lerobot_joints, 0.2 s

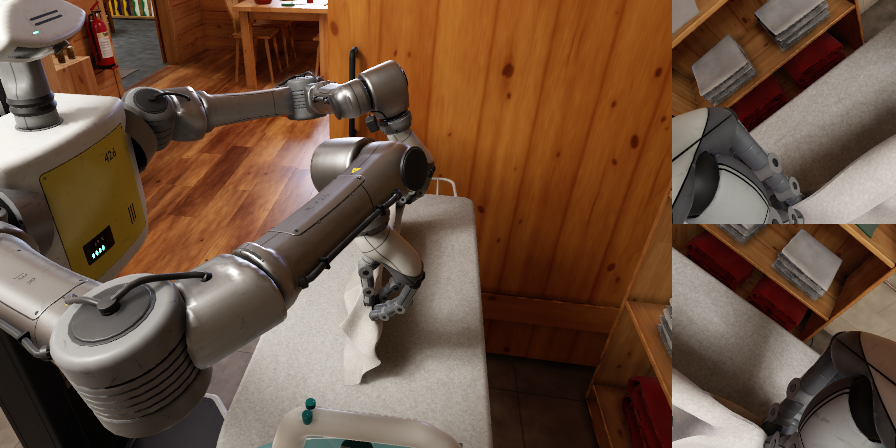R joints 87 47 -65 92 -101 89 -117, 609 -70 990, -29 0 -96, 96 -2 -29, 0, tips 17 40 133, 26 51 135, 9 56 135, -11 51 132. L joints 62 63 -42 117 74 -97 60, 615 257 989, -30 1 -96, -95 2 30, 0, tips 17 -41 132, 26 -53 136, 10 -57 136, -11 -54 132. Torso joints 634. Camera 661 -646 1496, -16 83 -54, 98 19 -1
{"right_j1.pos": 87.4, "right_j2.pos": 47.3, "right_j3.pos": -65.3, "right_j4.pos": 91.5, "right_j5.pos": -101.4, "right_j6.pos": 89.1, "right_j7.pos": -117.3, "right_grip.pos": 0, "right_thumb_x.pos": 16.9, "right_thumb_y.pos": 39.9, "right_thumb_z.pos": 132.6, "right_index_x.pos": 25.6, "right_index_y.pos": 51.3, "right_index_z.pos": 134.8, "right_middle_x.pos": 9.2, "right_middle_y.pos": 56.5, "right_middle_z.pos": 135.3, "right_ring_x.pos": -11.2, "right_ring_y.pos": 50.8, "right_ring_z.pos": 131.5, "left_j1.pos": 62.3, "left_j2.pos": 62.6, "left_j3.pos": -42.3, "left_j4.pos": 117.0, "left_j5.pos": 73.9, "left_j6.pos": -97.5, "left_j7.pos": 60.3, "left_grip.pos": 0, "left_thumb_x.pos": 17.2, "left_thumb_y.pos": -41.1, "left_thumb_z.pos": 132.3, "left_index_x.pos": 25.8, "left_index_y.pos": -53.5, "left_index_z.pos": 135.5, "left_middle_x.pos": 9.9, "left_middle_y.pos": -56.9, "left_middle_z.pos": 136.1, "left_ring_x.pos": -11.2, "left_ring_y.pos": -53.8, "left_ring_z.pos": 132.4, "t1.pos": 633.6}

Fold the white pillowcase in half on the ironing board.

{"right_j1.pos": 85.9, "right_j2.pos": 44.7, "right_j3.pos": -66.3, "right_j4.pos": 84.0, "right_j5.pos": -101.5, "right_j6.pos": 87.2, "right_j7.pos": -122.6, "right_grip.pos": 0, "right_thumb_x.pos": 21.9, "right_thumb_y.pos": 76.7, "right_thumb_z.pos": 113.0, "right_index_x.pos": 17.5, "right_index_y.pos": 29.1, "right_index_z.pos": 122.6, "right_middle_x.pos": 5.5, "right_middle_y.pos": 43.3, "right_middle_z.pos": 128.0, "right_ring_x.pos": -11.2, "right_ring_y.pos": 51.6, "right_ring_z.pos": 131.5, "left_j1.pos": 63.1, "left_j2.pos": 58.9, "left_j3.pos": -44.8, "left_j4.pos": 109.7, "left_j5.pos": 72.3, "left_j6.pos": -96.7, "left_j7.pos": 57.0, "left_grip.pos": 0, "left_thumb_x.pos": 22.1, "left_thumb_y.pos": -78.2, "left_thumb_z.pos": 112.9, "left_index_x.pos": 17.6, "left_index_y.pos": -28.5, "left_index_z.pos": 122.2, "left_middle_x.pos": 5.7, "left_middle_y.pos": -42.8, "left_middle_z.pos": 128.7, "left_ring_x.pos": -11.1, "left_ring_y.pos": -51.4, "left_ring_z.pos": 131.3, "t1.pos": 633.6}
